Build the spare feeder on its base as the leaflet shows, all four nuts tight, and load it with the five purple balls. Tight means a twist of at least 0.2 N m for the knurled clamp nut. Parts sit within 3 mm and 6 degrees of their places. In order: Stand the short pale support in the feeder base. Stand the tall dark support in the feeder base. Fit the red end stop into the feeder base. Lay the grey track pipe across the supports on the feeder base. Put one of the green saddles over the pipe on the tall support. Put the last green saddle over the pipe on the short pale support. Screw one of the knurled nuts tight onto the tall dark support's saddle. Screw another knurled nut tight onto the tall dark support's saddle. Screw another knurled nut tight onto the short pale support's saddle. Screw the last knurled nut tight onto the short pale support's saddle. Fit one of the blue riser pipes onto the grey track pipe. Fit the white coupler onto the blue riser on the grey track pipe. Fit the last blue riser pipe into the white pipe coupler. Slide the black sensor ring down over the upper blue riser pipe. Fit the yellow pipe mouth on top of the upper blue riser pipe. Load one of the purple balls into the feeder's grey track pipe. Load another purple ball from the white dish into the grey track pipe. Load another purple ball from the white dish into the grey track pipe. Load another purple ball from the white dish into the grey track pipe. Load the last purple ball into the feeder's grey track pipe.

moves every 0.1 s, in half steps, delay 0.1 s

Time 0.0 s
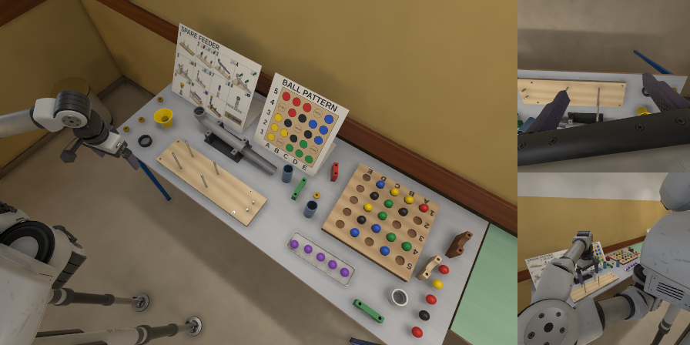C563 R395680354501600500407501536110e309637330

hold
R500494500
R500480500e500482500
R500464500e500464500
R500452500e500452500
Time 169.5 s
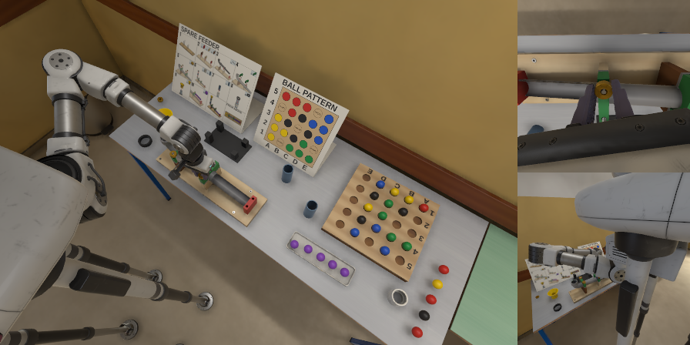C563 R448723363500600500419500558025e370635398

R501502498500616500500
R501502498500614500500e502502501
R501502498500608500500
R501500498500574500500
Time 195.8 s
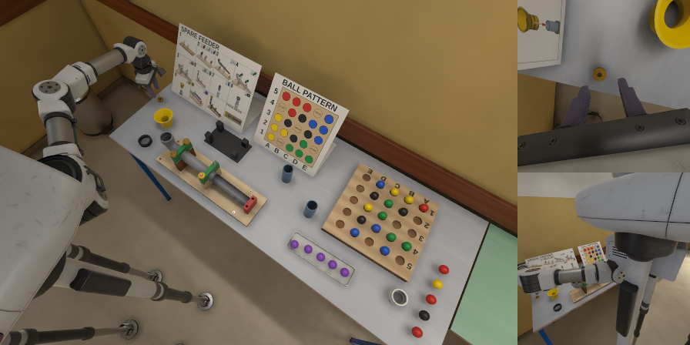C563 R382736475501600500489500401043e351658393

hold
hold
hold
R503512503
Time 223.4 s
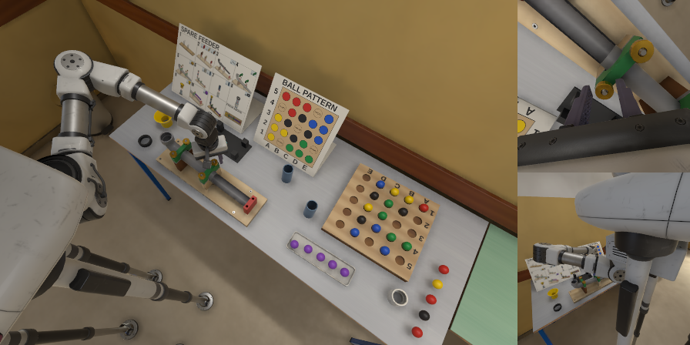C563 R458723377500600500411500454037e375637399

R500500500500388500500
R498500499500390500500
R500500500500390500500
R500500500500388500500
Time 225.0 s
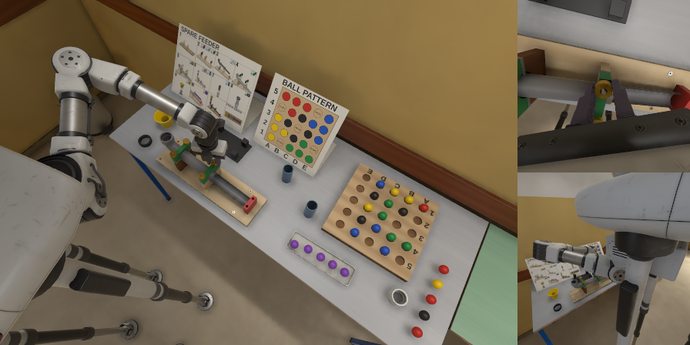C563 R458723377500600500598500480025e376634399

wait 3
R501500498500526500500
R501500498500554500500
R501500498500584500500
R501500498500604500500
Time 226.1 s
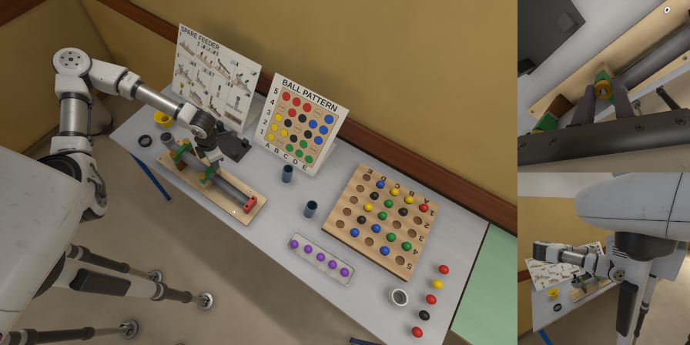C563 R458723377500600500540500409025e375635399

R501500498500616500500e499510502
R501500498500614500500
R503500497500596500500
R503500497500576500500
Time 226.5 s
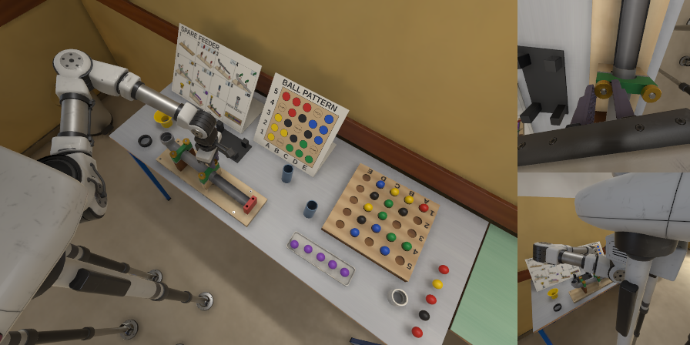C563 R458723377500600500453500412025e375636399

R503500497500566500500
R503500497497564500500
R503500497497564500500
R503500497500564500500
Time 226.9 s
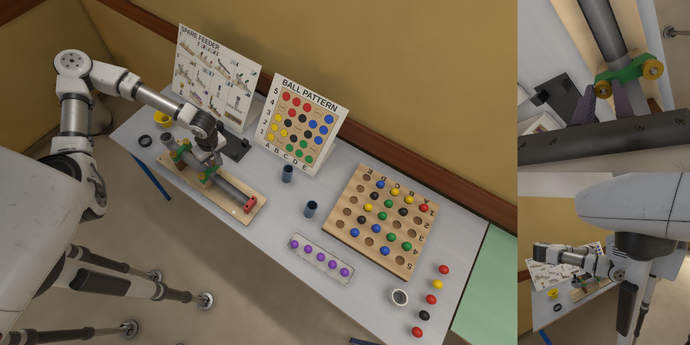C563 R458723377500600500418500443025e375637399

R503500497500564500500
R503500497500564500500
R503500497497564500500
R503500497497566500500
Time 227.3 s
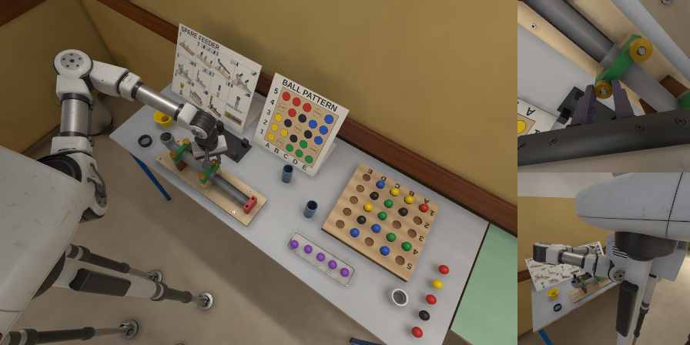C563 R458723377500600501401500485025e375637399

R503500497500566500500
R500500500500500500500
hold
hold
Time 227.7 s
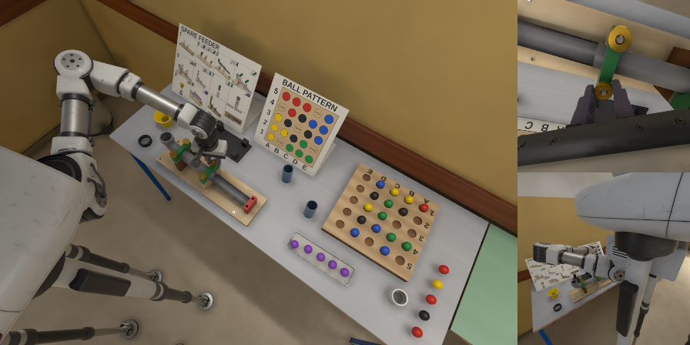C563 R458723377500600500400500503025e375637399

hold
hold
R500500500500502500500
R500500500500518500500
R500500500500534500500
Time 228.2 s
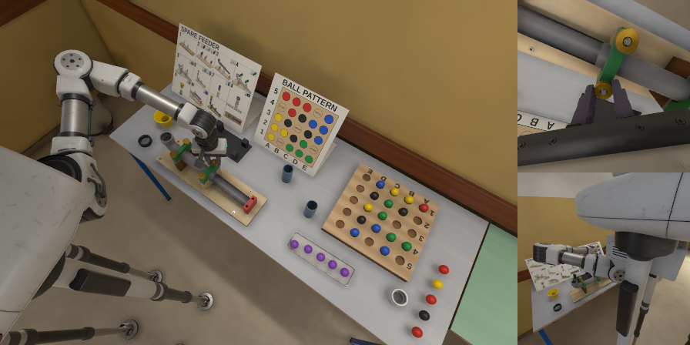C563 R458723377500600500400500503025e375637399

R500500500500538500500
R500500500500532500500
R500500500500520500500
hold
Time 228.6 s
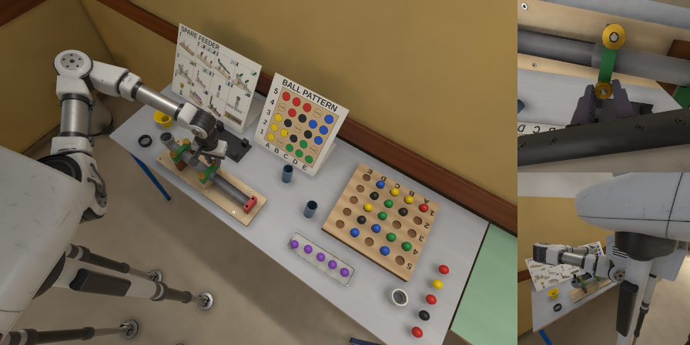C563 R458723377500600500404500527025e375637399

hold
R500500500500514500500
R500500500500526500500
R500500500500528500500
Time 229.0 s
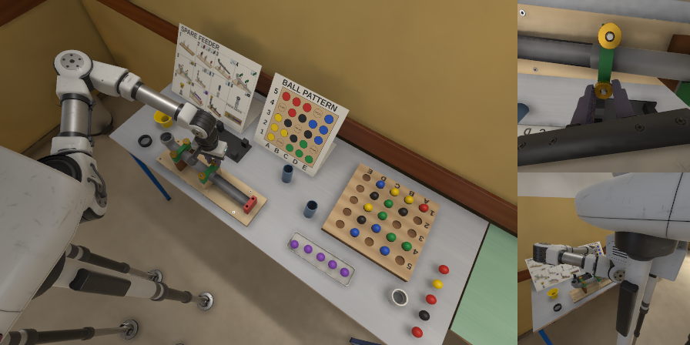C563 R458723377500600500407500536025e375637399

R500500500500522500500
R500500500500512500500
hold
hold
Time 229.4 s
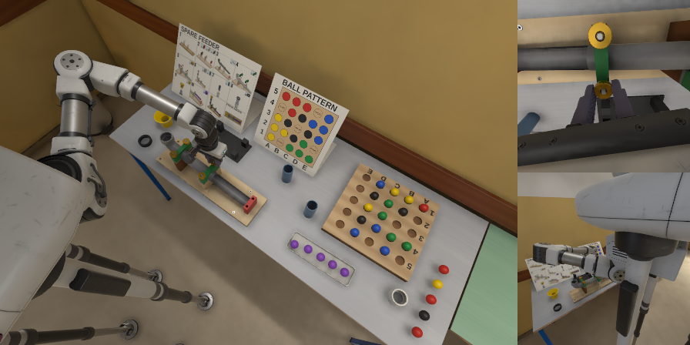C563 R458723377500600500410500545025e375637399

R500500500500508500500
R500500500500514500500
hold
hold
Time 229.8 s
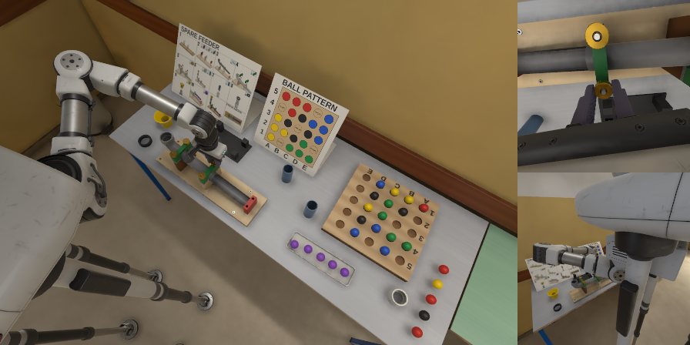C563 R458723377500600500413500549025e375637399

hold
R500500500500510500500
R500500500500516500500
hold
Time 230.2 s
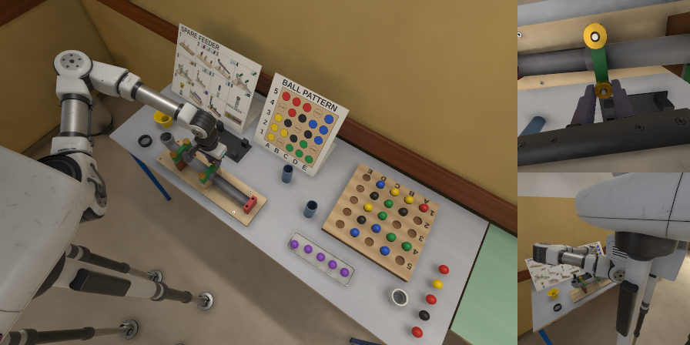C563 R458723377500600500415500552025e375637399

hold
hold
R500500500500502500518
hold
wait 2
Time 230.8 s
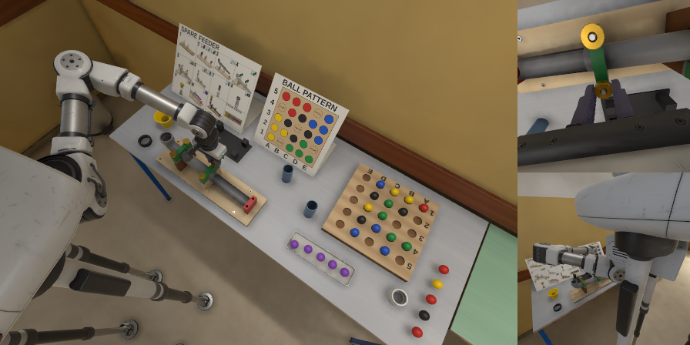C563 R458723377500600500416500555032e375637399

hold
hold
R500492500
R500476500
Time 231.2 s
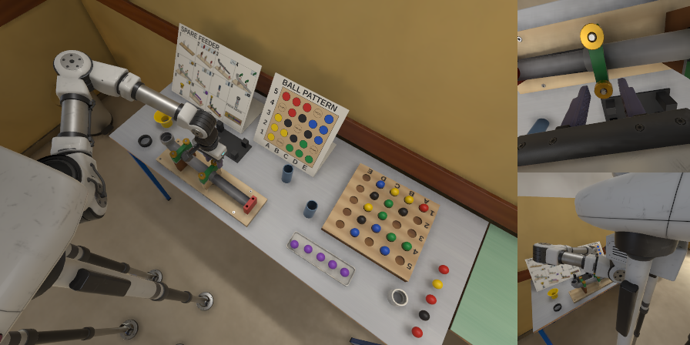C563 R458723377500600500417500555043e375637399

R503462503500490500516
R512456507500470500500
R524460512499448502500
R531474516499432502500
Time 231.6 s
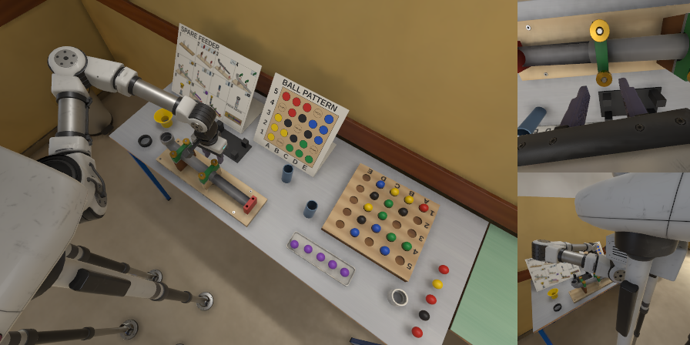C563 R461714378500600500407500537059e375632398

R533486517500422500500
R534490518500420500500
R531494519500426500500
R527502515500438500500
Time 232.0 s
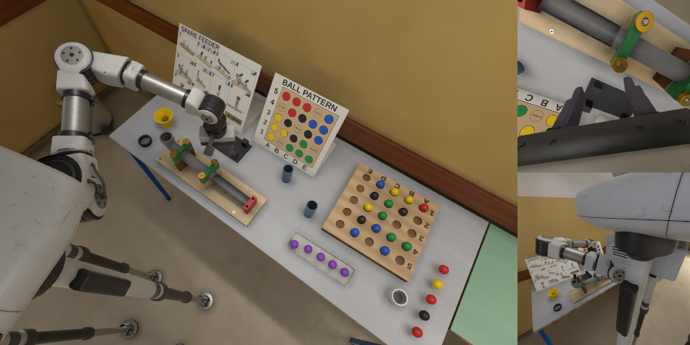C563 R467712382500600500401500483059e382630399

R519514511501454498500
R512522505501472498500
R504520501500488500500
hold
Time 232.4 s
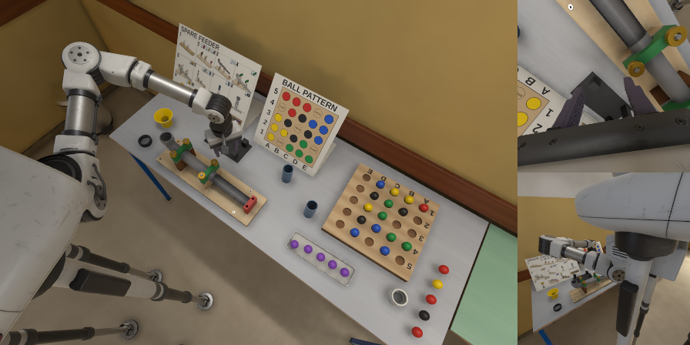C563 R470715384500600500408500460059e384631399

R500502500500500500500
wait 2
B500499500
B501494500
B503488500
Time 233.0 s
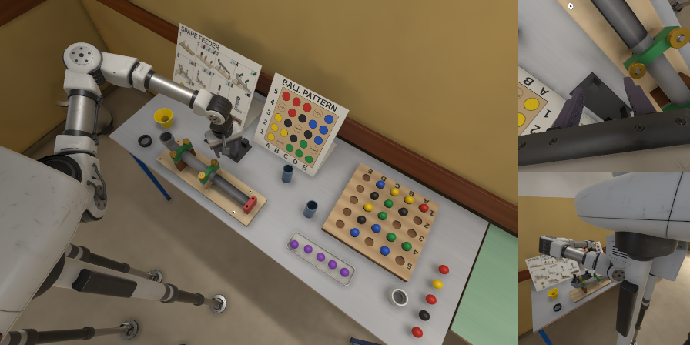C563 R470716384500600500408500460059e386631399

B504481500
B505475500
B506470500
B507465500
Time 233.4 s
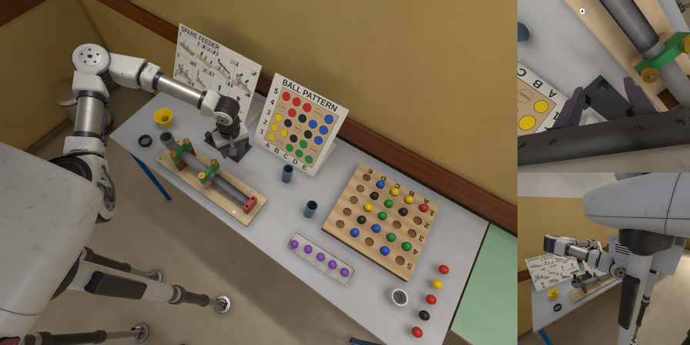C563 R477716382500600500408500460059e392631398

B508462500
B509459500
B509458500
B509458500
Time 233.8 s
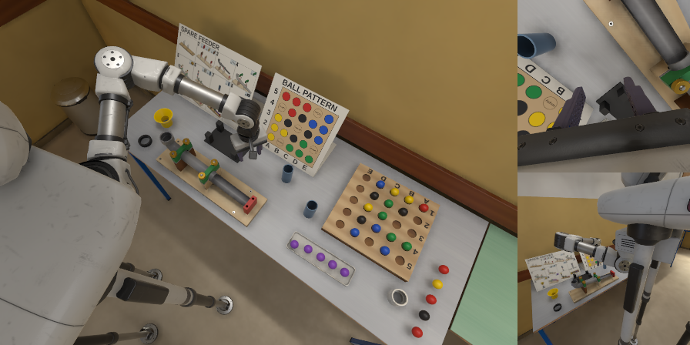C563 R493716379500600500408500460059e408631395

B509459500
B508460500
B507462500
B507466500
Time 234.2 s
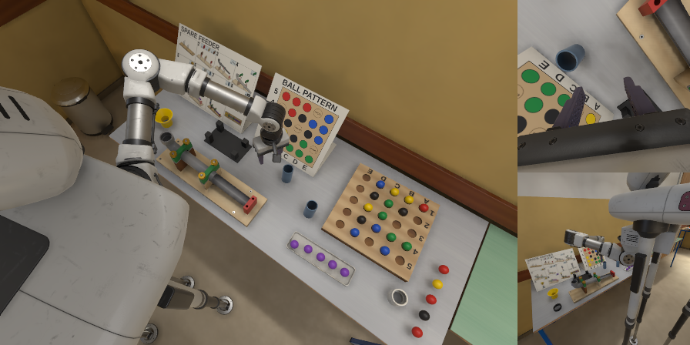C563 R513716376500600500408500460059e429631391

B506471500
B505476500
B504482500
B503489500
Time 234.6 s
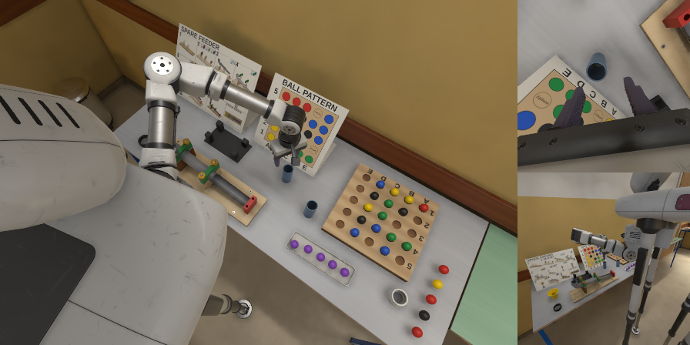C563 R524716374500600500408500460059e438631390

B501495500
hold
hold
hold
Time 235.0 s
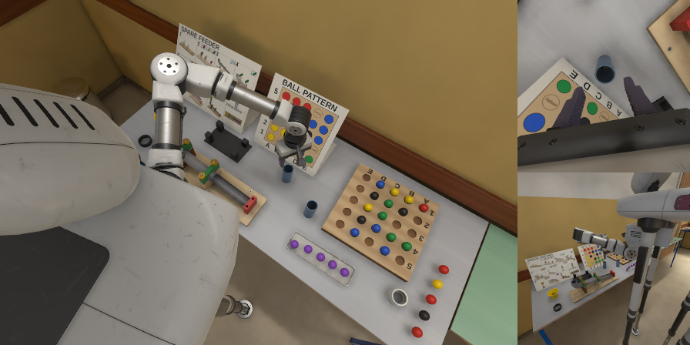C563 R527716374500600500408500460059e441631389

hold
R500518500
R500538500
R498558499
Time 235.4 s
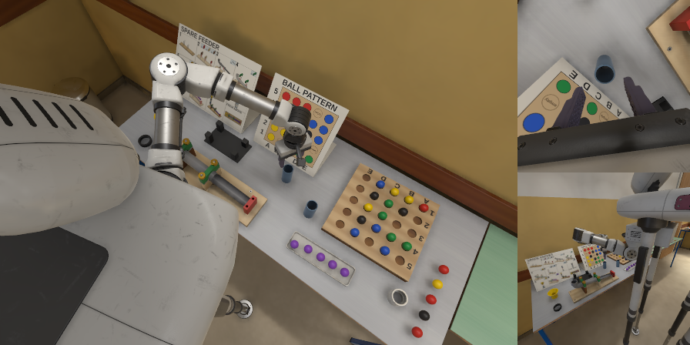C563 R527718374500600500408500460059e442633390

R497570500
R497570500
R500560500
R500546500
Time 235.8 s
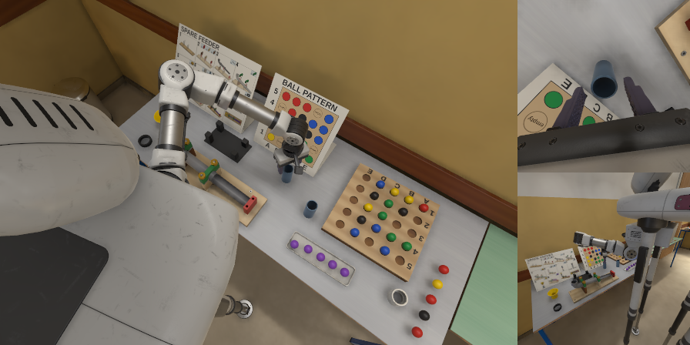C563 R526732374500600500408500460059e444641391

R500536500
R500520500
hold
hold
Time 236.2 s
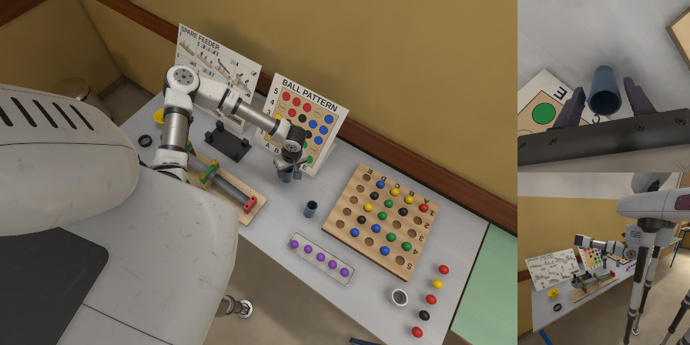C563 R526738374500600500408500460059e445644392

R500500500500500500460
R500500500500500500460
R500500500500500500460
hold
R500500500500500500460
R500500500500500500462
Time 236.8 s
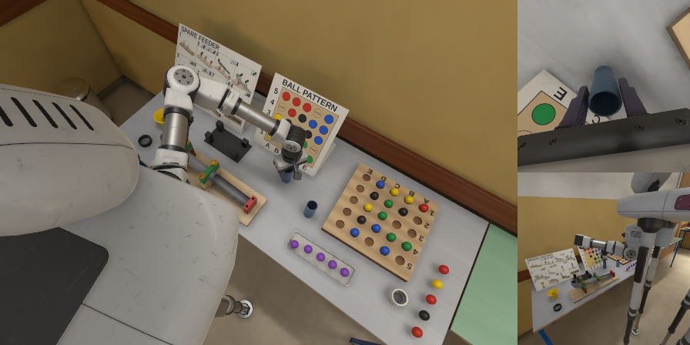C563 R526738374500600500408500460039e445644392

hold
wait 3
R499482502
R493462502500496500500
R467440509500484500500
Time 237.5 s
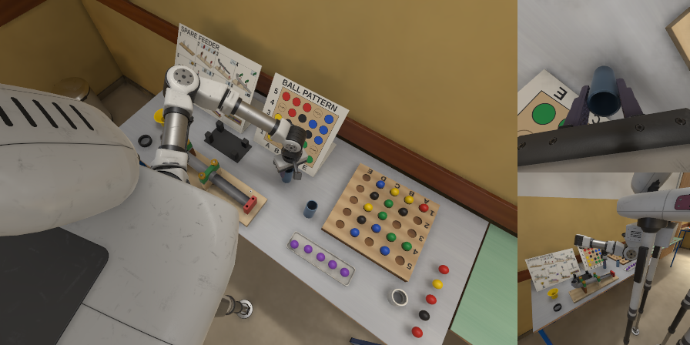C563 R526736374500600500408500460038e444641391

R436430514500470500500
R409432520500460500500
R395440522500454500500
R391444523499450502500
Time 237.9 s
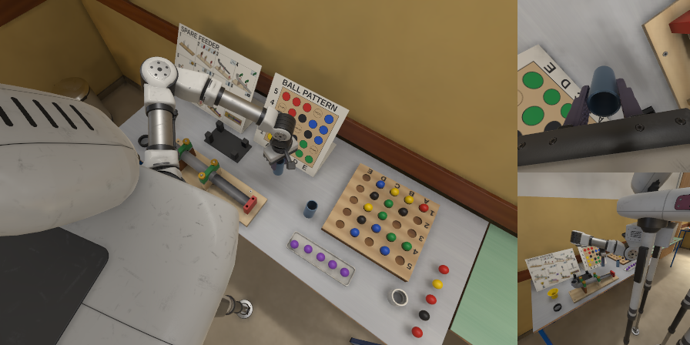C563 R514724376501600500417501444038e431633388

R390446522499448502500e374484448
R388450524499448502500e373496440
R387454525500448500500e380494428
R387456525500448500500e388504422
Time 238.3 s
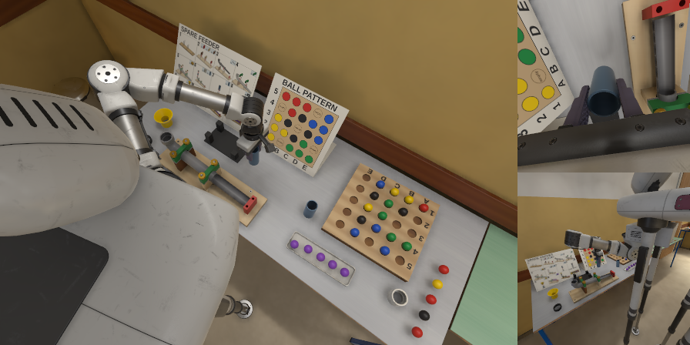C563 R488711382501600500447500415038e398627373

R387458525500448500500e396506415
R386460524499448502500e410494408
R384464525500448503500
R384466525500446503500
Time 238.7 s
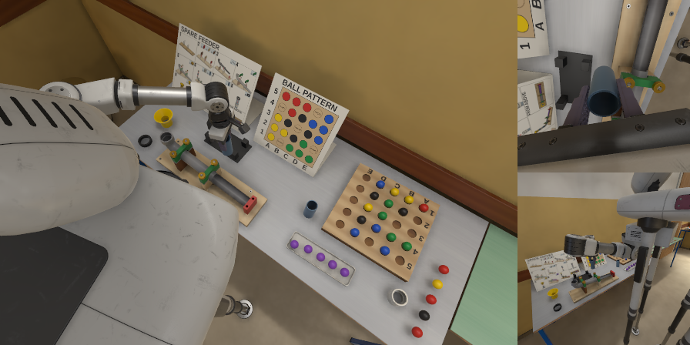C563 R464702386501600500483500401038e378626353

R383470527500446500500
R383472527500446500500e444516411
R382476526500446500500e452530420
R382480526499446502500e465514426
